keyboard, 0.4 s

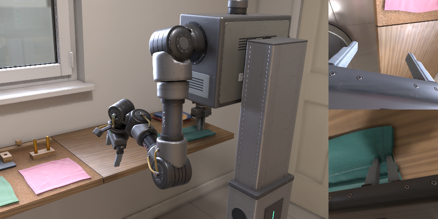R 216 681 1796, 0 100 1, 80 -1 60, 16. L -185 586 1251, -21 93 31, -38 -37 85, 107. Base. Camera 697, 1 31 95, 100 -3 0

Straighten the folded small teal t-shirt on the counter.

R> a2 s1 x6
